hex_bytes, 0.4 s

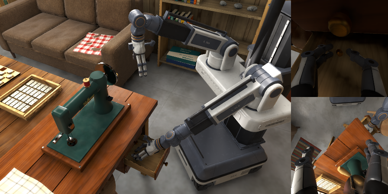R -38 671 928, 0 100 0, 31 0 -95, 126, tips 0 -75 146, 12 74 147, -12 74 147. L -60 1100 683, -81 59 1, 21 27 94, 32, tips 0 25 146, 12 -23 147, -12 -24 146. Camera 1614, 0 69 72, 100 1 0

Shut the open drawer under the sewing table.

80080080080080080000080080080080080080080080080086F7CC620800800800BDA8008178008007E68018007EE800
